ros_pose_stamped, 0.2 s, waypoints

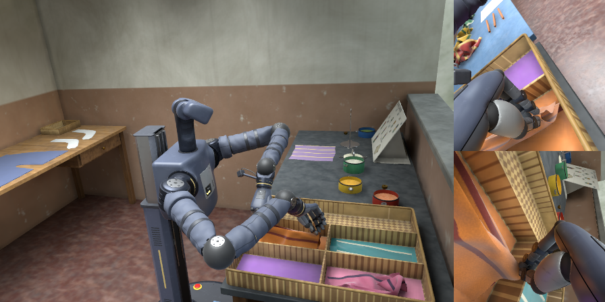R 558 -94 864, 53 -2 -85, 6 100 1, 0, tips 15 35 123, 21 42 123, 5 45 125, -12 47 121, -28 49 109. L 341 -93 874, 0 -2 -100, 7 100 -2, 0, tips 14 -33 125, 21 -47 125, 3 -48 126, -13 -47 122, -27 -49 109. Base. Camera 600 -1285 1630, -27 90 -34, 96 26 -8
right_pose: {position: {x: 0.5575, y: -0.0941, z: 0.8637}, orientation: {x: 0.029, y: 0.961, z: -0.004, w: 0.273}}
right_gripper: {position: 0.0000}
right_thumb: {thumb_x: 0.0150, thumb_y: 0.0345, thumb_z: 0.1229}
right_index: {index_x: 0.0206, index_y: 0.0423, index_z: 0.1227}
right_middle: {middle_x: 0.0047, middle_y: 0.0445, middle_z: 0.1246}
right_ring: {ring_x: -0.0121, ring_y: 0.0468, ring_z: 0.1215}
right_little: {little_x: -0.0278, little_y: 0.0489, little_z: 0.1095}
left_pose: {position: {x: 0.3411, y: -0.0929, z: 0.8744}, orientation: {x: -0.035, y: -0.999, z: 0.010, w: 0.002}}
left_gripper: {position: 0.0000}
left_thumb: {thumb_x: 0.0141, thumb_y: -0.0334, thumb_z: 0.1253}
left_index: {index_x: 0.0206, index_y: -0.0474, index_z: 0.1246}
left_middle: {middle_x: 0.0032, middle_y: -0.0475, middle_z: 0.1256}
left_ring: {ring_x: -0.0125, ring_y: -0.0471, ring_z: 0.1216}
left_little: {little_x: -0.0271, little_y: -0.0489, little_z: 0.1090}
base: {forward: 0.0000, left: 0.0000, turn_left: 0.000}

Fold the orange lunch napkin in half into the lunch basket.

right_pose: {position: {x: 0.5582, y: -0.0870, z: 0.8572}, orientation: {x: 0.029, y: 0.961, z: -0.004, w: 0.274}}
right_gripper: {position: 0.0004}
right_thumb: {thumb_x: 0.0162, thumb_y: 0.0431, thumb_z: 0.1199}
right_index: {index_x: 0.0200, index_y: 0.0394, index_z: 0.1215}
right_middle: {middle_x: 0.0047, middle_y: 0.0429, middle_z: 0.1234}
right_ring: {ring_x: -0.0121, ring_y: 0.0474, ring_z: 0.1215}
right_little: {little_x: -0.0278, little_y: 0.0495, little_z: 0.1094}
left_pose: {position: {x: 0.3413, y: -0.0854, z: 0.8674}, orientation: {x: -0.035, y: -0.999, z: 0.009, w: 0.002}}
left_thumb: {thumb_x: 0.0167, thumb_y: -0.0524, thumb_z: 0.1194}
left_index: {index_x: 0.0200, index_y: -0.0399, index_z: 0.1215}
left_middle: {middle_x: 0.0041, middle_y: -0.0424, middle_z: 0.1229}
left_ring: {ring_x: -0.0125, ring_y: -0.0479, ring_z: 0.1215}
left_little: {little_x: -0.0275, little_y: -0.0497, little_z: 0.1090}
